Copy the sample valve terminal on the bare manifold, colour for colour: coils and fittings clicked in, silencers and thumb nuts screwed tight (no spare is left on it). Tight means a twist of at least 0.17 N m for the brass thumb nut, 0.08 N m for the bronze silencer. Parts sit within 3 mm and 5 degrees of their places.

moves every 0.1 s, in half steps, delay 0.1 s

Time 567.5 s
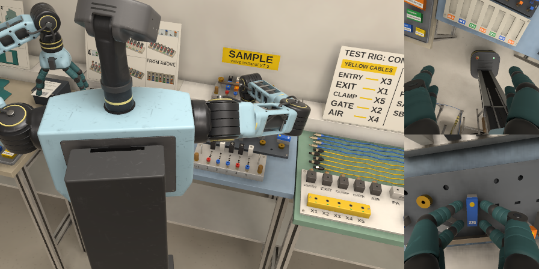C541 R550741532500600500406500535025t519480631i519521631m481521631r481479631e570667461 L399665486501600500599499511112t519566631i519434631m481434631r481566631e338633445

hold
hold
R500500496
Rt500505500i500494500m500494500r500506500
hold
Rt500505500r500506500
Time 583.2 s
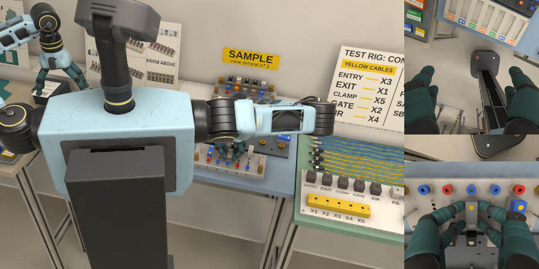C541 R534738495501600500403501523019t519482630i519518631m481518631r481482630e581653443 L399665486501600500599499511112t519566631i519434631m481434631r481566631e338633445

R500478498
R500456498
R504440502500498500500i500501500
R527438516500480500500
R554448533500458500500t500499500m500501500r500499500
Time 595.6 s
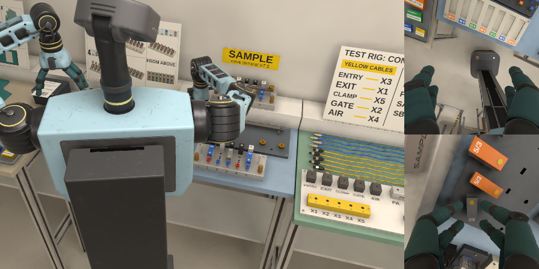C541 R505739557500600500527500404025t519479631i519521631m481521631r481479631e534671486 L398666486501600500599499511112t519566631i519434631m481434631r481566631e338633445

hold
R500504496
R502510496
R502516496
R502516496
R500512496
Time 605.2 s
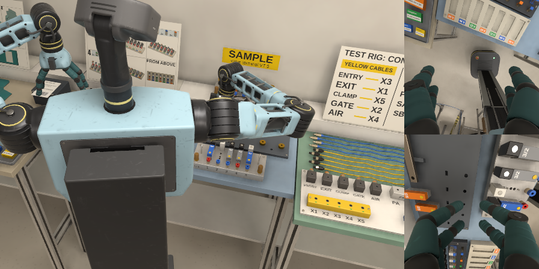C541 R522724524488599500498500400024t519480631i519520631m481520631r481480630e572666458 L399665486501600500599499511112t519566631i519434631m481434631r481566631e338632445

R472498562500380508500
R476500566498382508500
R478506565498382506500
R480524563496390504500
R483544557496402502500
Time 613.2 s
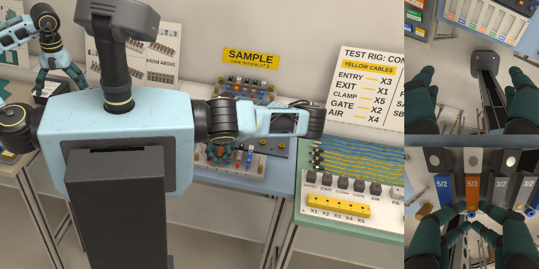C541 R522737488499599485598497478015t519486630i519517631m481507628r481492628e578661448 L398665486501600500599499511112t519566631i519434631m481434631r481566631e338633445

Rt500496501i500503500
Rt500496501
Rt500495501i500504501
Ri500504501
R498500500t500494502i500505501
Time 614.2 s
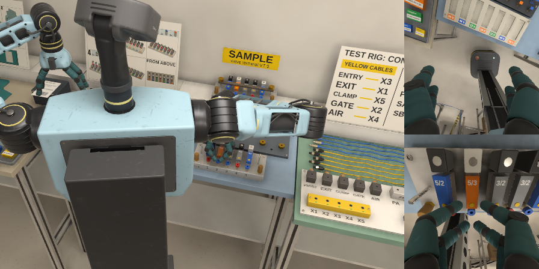C541 R522735489499599484598497478027t519479631i519521631m481510628r481489628e578660448 L399666486501600500599499511112t519566631i519434631m481434631r481566631e338633445

R541464546504542504500t500503500m500504501r500496501
R560480569508560506500t500501500m500506502r500494502
R573494584510572505500m500507502r500493502
R582500589512578503500t500499500m500506502r500494502
R584500593514580501500
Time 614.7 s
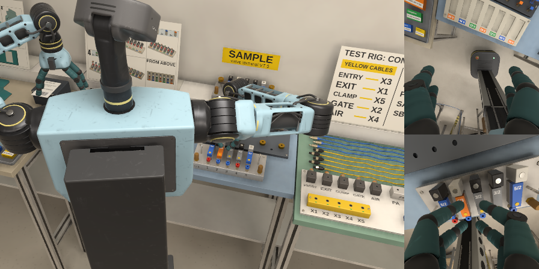C541 R531728499492599489586501449022t519481631i519519631m481515630r481485630e580654446 L398665486501600500599499511112t519566631i519434631m481434631r481566631e338633445

R586498593514580499500
R588498595514580497500
R588498597514582497500m500501500r500499500
R590500599514582495500i500501500m500501500r500499500
R594502601514582493500m500501500
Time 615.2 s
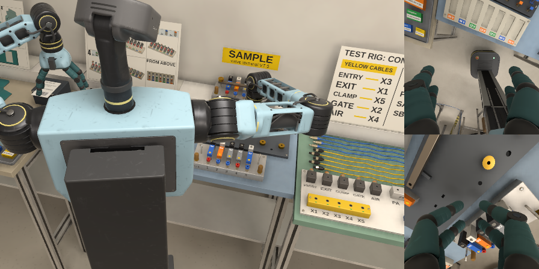C541 R550728521490599504542508410023t519480631i519519631m481519631r481481631e579655448 L399665486501600500599499511112t519566631i519434631m481434631r481566631e338632445

R594506599511580491500
R584522591511572491500
R567540578510562491500
R543554553508544492500
R524556531504526494500
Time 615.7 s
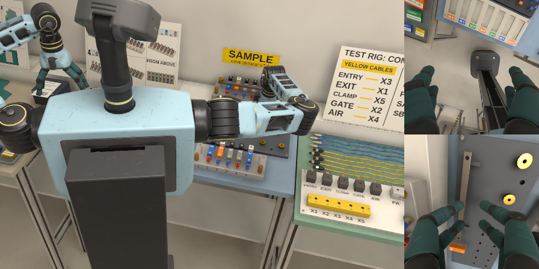C541 R569731542499599514488514402024t519480631i519520631m481520631r481480631e573663458 L399665486501600500599499511112t519566631i519434631m481434631r481566631e338632445

R511546513504512494500
R502532504
hold
R498506498
hold
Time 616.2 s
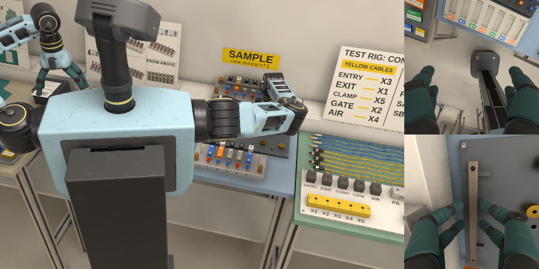C541 R573741546504599516477516404024t519480631i519520631m481520631r481480631e568668463 L399665486501600500599499511112t519566631i519434631m481434631r481566631e338632445

R498500498500500500500
hold
hold
R498504498
R498512498
R498518498
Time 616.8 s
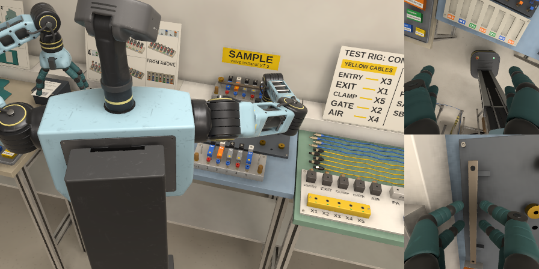C541 R573741546504599516477516404024t519480631i519520631m481520631r481480631e568668463 L399665486501600500599499511112t519566631i519434631m481434631r481566631e338632445

R498518498
R498512498
R498506498
hold
hold
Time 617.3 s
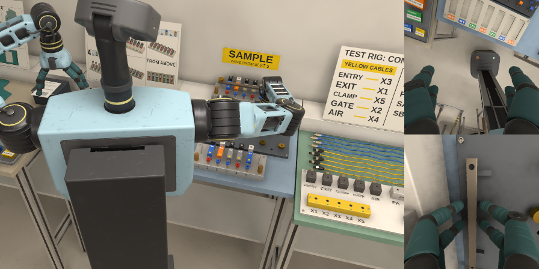C541 R572745547504599516477516404024t519480631i519520631m481520631r481480631e566669463 L399665486501600500599499511112t519566631i519434631m481434631r481566631e338632445

Rt500504500i500495500m500495500r500505500
hold
R500500498t500504500i500495500m500495500r500505500
Rt500504500i500495500m500495500r500505500
Rt500504500i500495500m500495500r500505500
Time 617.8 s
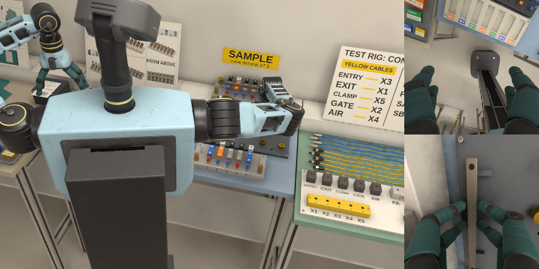C541 R573745547504599516477516404015t519484631i519516631m481515631r481485631e566670464 L399665486501600500599499511112t519566631i519434631m481434631r481566631e338632445

Rt500504500i500495500m500501500
Rt500503498i500493497m500493497r500507497
Rt500512494i500480490m500480490r500519490
Rt500519490i500470482m500469482r500529482
Rt500520490i500468481m500468481r500531481
Ri500468480m500468480r500531481
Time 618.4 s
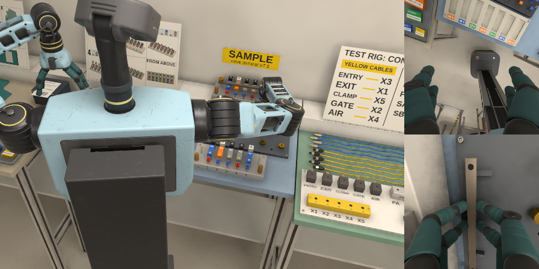C541 R573745547504599516477516404008t519488630i519512631m481513631r481488630e566670464 L399665486501600500599499511112t519566631i519434631m481434631r481566631e338632445

Rt500519490m500468480
hold
hold
R498488498
R498478496
R498456494
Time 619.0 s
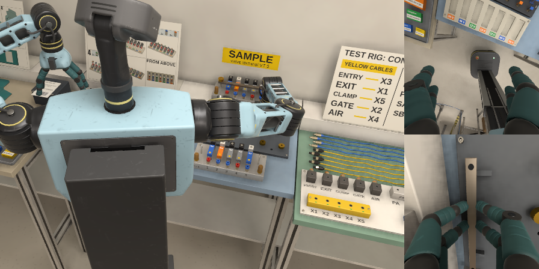C541 R573744547504599516477516404008t519489629i519512631m481513630r481489630e566670464 L399665486501600500599499511112t519566631i519434631m481434631r481566631e338632445

R495436490
R486416473498500502500
R475410453496500502500
R459422424492500502500
R444444401490500503500
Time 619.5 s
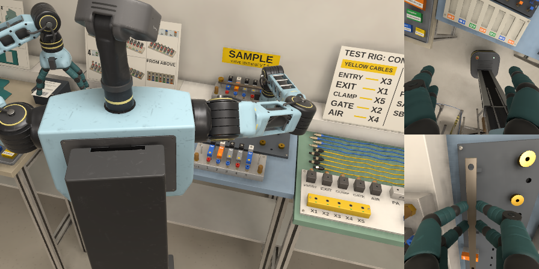C541 R570730542504599515477516404008t518489629i519512631m481513630r481489630e572664458 L399665486501600500599499511112t519566631i519434631m481434631r481566631e338632445

R433468386490500503500
R429486380488500505500
R428496376486500505500
R428500374486500505500
R430500376486500505500
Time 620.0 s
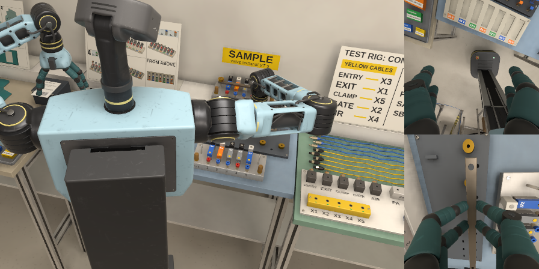C541 R556725518503600509477509403008t518489629i519512631m481513630r481489630e581652444 L399665486501600500599499511112t519566631i519434631m481434631r481566631e338632445

R435502382488500505500
R442504399490500505500
R453506419492500504500
R469512448
R484516473
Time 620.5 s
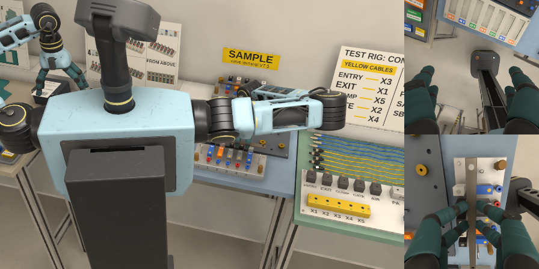C541 R544726496501600502476503403008t518489629i519512631m481513630r481489630e583642436 L399665486501600500599499511112t519566631i519434631m481434631r481566631e338632445

R491514489496500502500t500518491i500468479
hold
hold
hold
hold
R500502498
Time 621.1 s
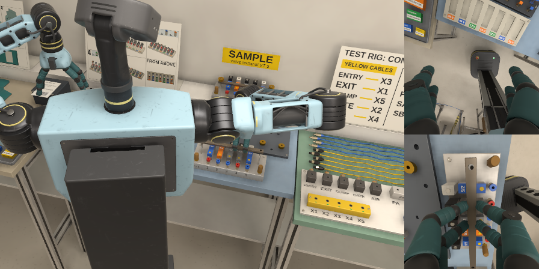C541 R542728494500600500476500403008t518489629i519512631m481512630r481489630e583642437 L399665486501600500599499511112t519566631i519434631m481434631r481566631e338633445

R500506498500502500500
R498508496
R498506496
R498506498
R500508498
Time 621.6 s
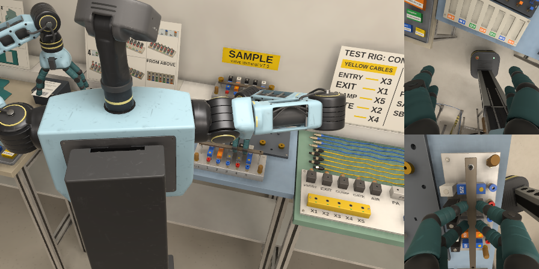C541 R542730494500600500475500403008t518489629i519512631m481512630r481489630e583643437 L399665486501600500599499511112t519566631i519434631m481434631r481566631e338633445

hold
hold
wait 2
R498502498
R498508498
R498514498
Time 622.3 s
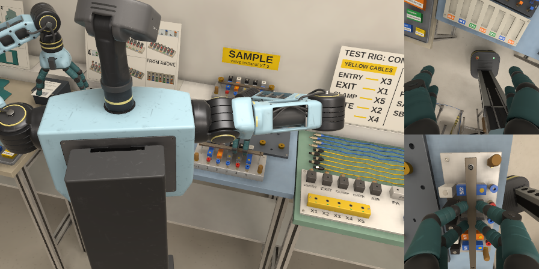C541 R542731494500600500475500403008t518489629i519512631m481512630r481489630e583643437 L399665486501600500599499511112t519566631i519434631m481434631r481566631e338633445

R498518498
R500518498
R500516496
hold
hold
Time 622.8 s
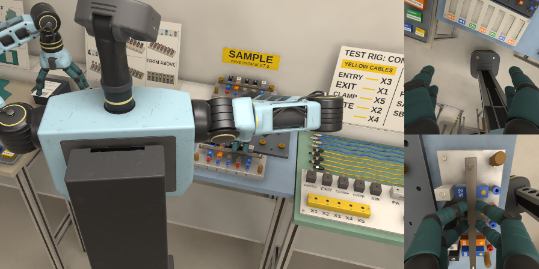C541 R542735494500600500476500403008t518489629i519512631m481512630r481489630e583646438 L399665486501600500599499511112t519566631i519434631m481434631r481566631e338633445

R500498498502500500500
hold
hold
R498500498t500513494i500474485m500474486r500524487
Rt500505498i500491496m500491496r500509496
R498498498t500499500i500501500m500501500r500499500
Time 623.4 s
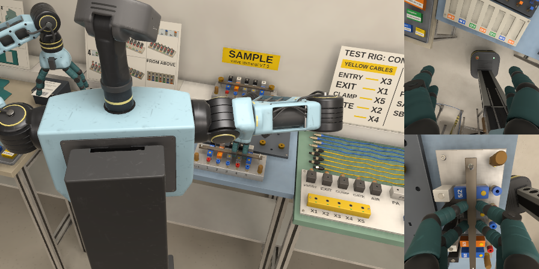C541 R542736494500600501475501403008t518488629i519512631m481513630r481489630e583645438 L399665486501600500599499511112t519566631i519434631m481434631r481566631e338633445

Rt500497500i500503500m500503500r500497500
Rt500497500i500503500m500503500r500497500
hold
Rt500500499
Rt500500501i500502500m500501500r500498500
R500496498t500500501
R500490498
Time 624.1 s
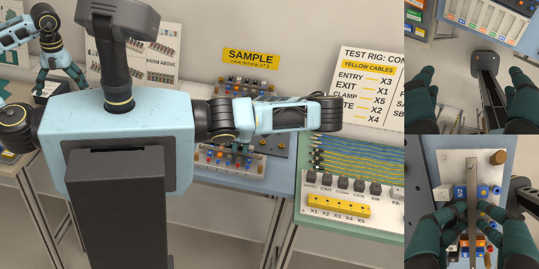C541 R542736494500600501476501403016t518485629i519517631m481517631r481485630e583646438 L399665486501600500599499511112t519566631i519434631m481434631r481566631e338633445

R500480498t500499500m500501500r500499500
R500464496t500498500r500499500
R502450498500496500500t500497500i500502500m500502500r500497500
R515452511500472500500t500497501
R528464526500442500500t500496501i500503500m500503500r500497501
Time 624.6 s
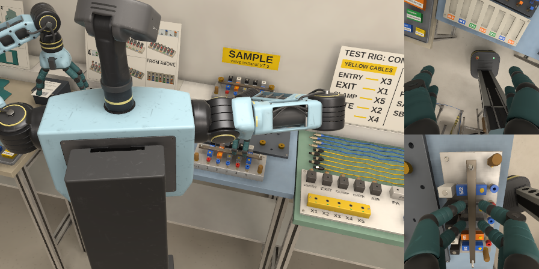C541 R542730494500600501476501403019t518483630i519518631m481518631r481483631e583642437 L399665486501600500599499511112t519566631i519434631m481434631r481566631e338633445

R540480540498414500500i500502500
R549490547500396500500t500497500i500503500m500503500r500497500
R557498551500388500500i500502500r500498500
R561502554502384500500t500497500i500503500m500503500r500497500
R563510556502384498500t500498500i500502500
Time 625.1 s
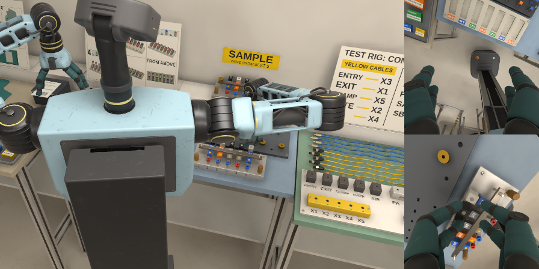C541 R551726502499600500536500407027t518478631i519522631m481521631r481479631e583643438 L399665486501600500599499511112t519566631i519434631m481434631r481566631e338633445

R563520556502386498500t500498500i500502500m500502500r500497500
R559540553502398498500r500498500
R553560545502414498500m500501500
R538568530502440498500
R523566519502462498500e487534525
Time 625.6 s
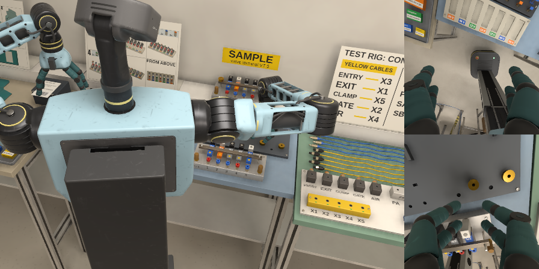C541 R564732514499600500592501460032t518476631i519524631m481524631r481476631e581652443 L399665486501600500599499511112t519566631i519434631m481434631r481566631e338633445

R510550507
R502532504
R498516500
hold
hold
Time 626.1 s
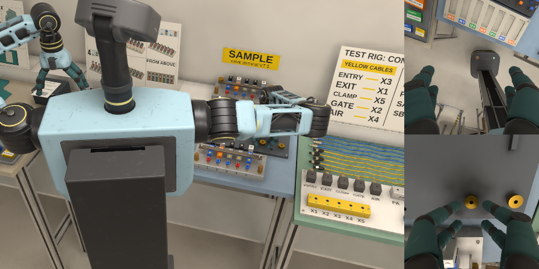C541 R567742516500600500597500476032t518476631i519524631m481524631r481476631e579657447 L399665486501600500599499511112t519566631i519434631m481434631r481566631e338633445

hold
R500510498
R502518496
R502520496
R500512498
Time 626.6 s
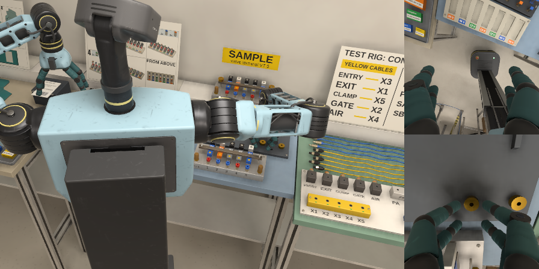C541 R567745516500600500597500476032t518476631i519524631m481524631r481476631e579658447 L399665486501600500599499511112t519566631i519434631m481434631r481566631e338633445

hold
hold
hold
Rt500505500i500495500m500495500r500505500
hold
Rt500505500i500495500r500505500
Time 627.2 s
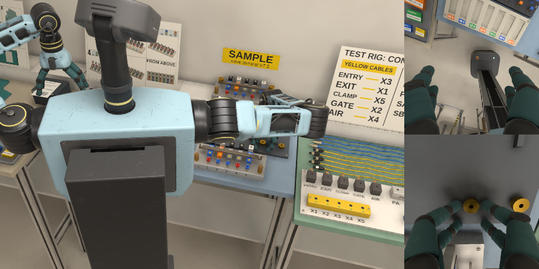C541 R567746516500600500597500476028t518478631i519522631m481522631r481477631e579659447 L399665486501600500599499511112t519566631i519434631m481434631r481566631e338633445

R500500496t500505500i500495500m500495500r500505500
Rt500504500i500495500m500495500r500505500
Rt500502499i500496499m500497499r500503499
Rt500505498i500492497m500494497r500507497
Rt500506498i500490496m500493497r500508497
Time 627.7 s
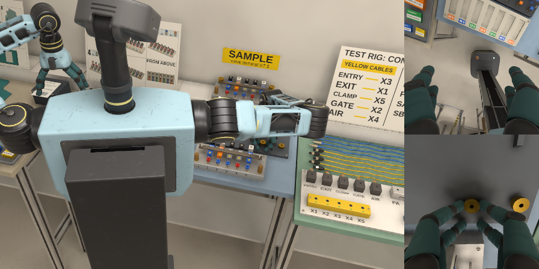C541 R567746516500600500597500476019t518482631i519518631m481516630r481484631e579659447 L399665486501600500599499511112t519566631i519434631m481434631r481566631e338633445

Rt500507498m500493498r500508498
hold
Rr500502499
Ri500490497
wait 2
R498490498
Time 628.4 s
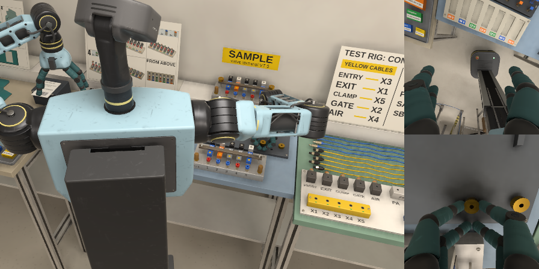C541 R567746516500600500597500476018t518483631i519517631m481508628r481492628e579659447 L399665486501600500599499511112t519566631i519434631m481434631r481566631e338633445

R496480498
R496462498500498500500
R492446498
R482426493500496500500
R467412486500494500500
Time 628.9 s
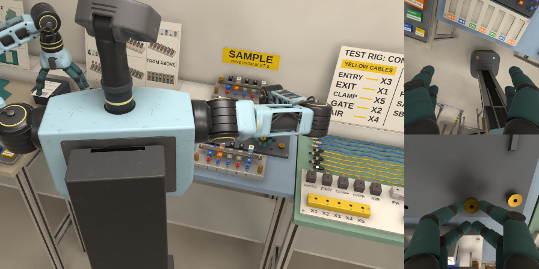C541 R566740516500600500597500477018t518483631i519517631m481508628r481492628e580656446 L399665486501600500599499511112t519566631i519434631m481434631r481566631e338633445

R443412477500488500500
R420424471500482500500
R400450464498478502500
R385472459498476502500
R377490457498474502500
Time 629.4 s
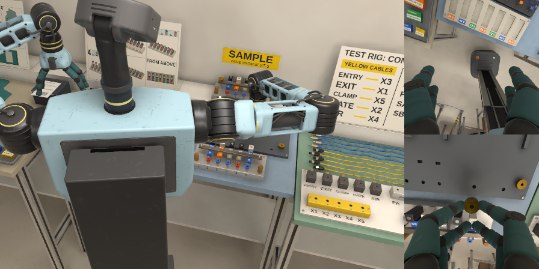C541 R551724511500600501599500488018t518483631i519517631m481508628r481492628e582650443 L399665486501600500599499511112t519566631i519434631m481434631r481566631e338633445

R373498458500474500500
R373502456500474500500
R373502454498474502500
R381500457498476502500
R392500462498478502500
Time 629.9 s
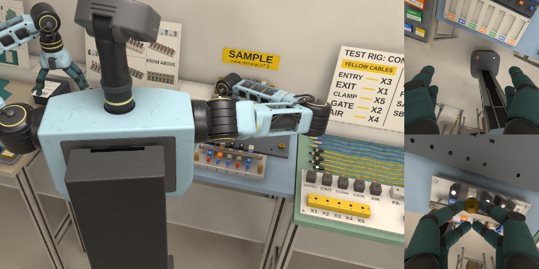C541 R524724502500600500600500507018t518483631i519517631m481508628r481492628e579656448 L399665486501600500599499511112t519566631i519434631m481434631r481566631e338633445

R410504469500480500500
R426510476500484500500
R453514485500490502500
R475516491
hold
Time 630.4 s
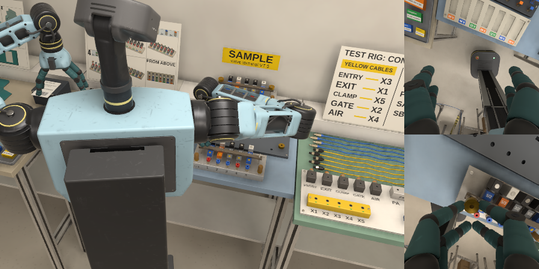C541 R508726497500600500598500519018t518483631i519517631m481508628r481492628e573666456 L398666486501600500599499511112t519566631i519434631m481434631r481566631e338633445

hold
hold
R500500498
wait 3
R502502498
R502504498
R502506498
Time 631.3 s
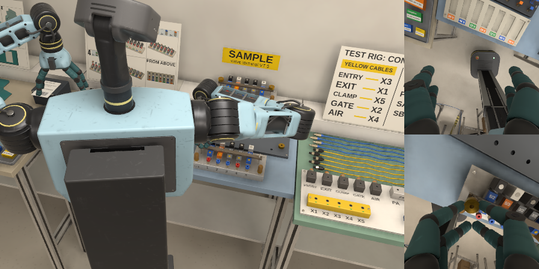C541 R507727497499600500598501520018t518483631i519517631m481508628r481492628e572667456 L398665486501600500599499511112t519566631i519434631m481434631r481566631e338633445

R502506498
R502506498
R500508498
R500506498
hold
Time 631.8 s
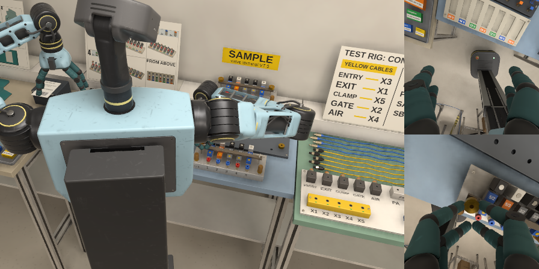C541 R508729497499600500598501519018t518483631i519517631m481508628r481492628e572667456 L398665486501600500599499511112t519566631i519434631m481434631r481566631e338633445

hold
hold
R500504498t500509497i500485494m500496498r500504498
R500508498t500510496i500483493m500493497r500507497
R502510500t500512496i500481493m500492497r500507497
R502510500i500482493m500494497
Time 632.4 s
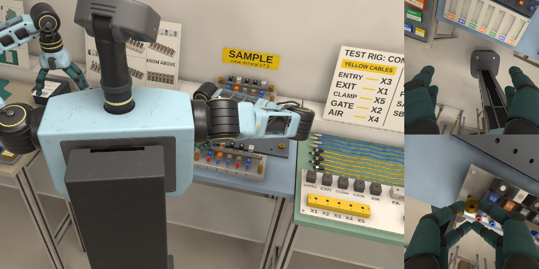C541 R508730497499600500598501519017t518484630i519517631m481507627r481494627e572668456 L398665486501600500599499511112t519566631i519434631m481434631r481566631e338633445

R500506498502508500500
R498502498502518500500
R496500498500532500500t500510497i500484494m500496499r500504499
R494500498500548500500i500485494m500497499
R488502499500576500500t500509497r500503499
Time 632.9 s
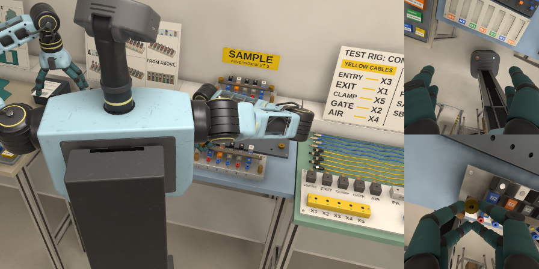C541 R507731497499600500600501507017t518483631i519517631m481506627r481494627e572668455 L398665486501600500599499511112t519566631i519434631m481434631r481566631e338633445

R484502501500602500500i500486495m500498499r500502499
R482500505500618500500t500508497i500487495
R484500507500624500500i500488496m500499500r500501500
R485500511500624500500
R487500513500624500500
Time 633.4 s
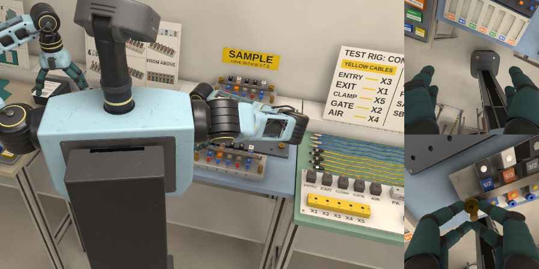C541 R504731498500600501576501435017t518483631i519517631m481507628r481493628e569673457 L398666486501600500599499511112t519566631i519434631m481434631r481566631e338633445

R491500515500624500500i500487495m500498499r500502499
R495500514500618502500
R497500510500584502500
R498500504500544500500t500506498i500490496m500499499r500501499
Rt500502499i500497499m500499500r500501500
